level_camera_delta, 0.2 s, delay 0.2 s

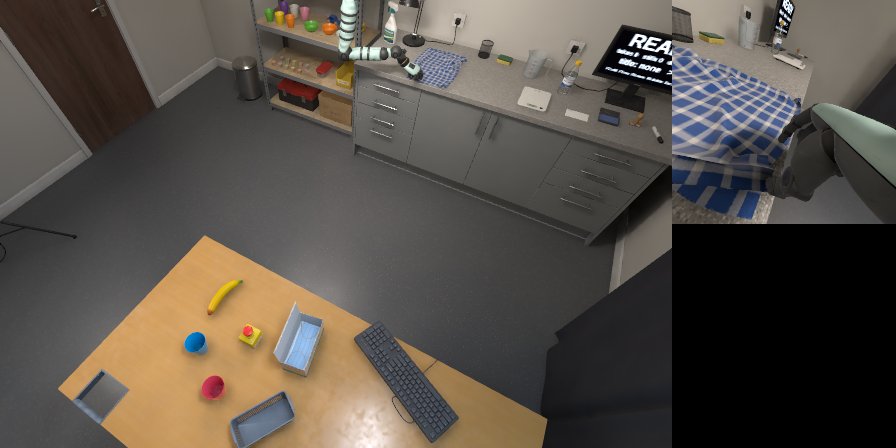R 528 1362 2217, 24 95 20, 87 -12 -48, 32, tips 15 14 124, 23 79 125, 5 43 74, -11 40 66, -27 38 60. Base. Camera 1442, 0 80 59, 100 0 0

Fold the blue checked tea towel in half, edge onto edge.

R495501503500500500499t500500500i500500500m500500500r500500500l500500499 B500500500
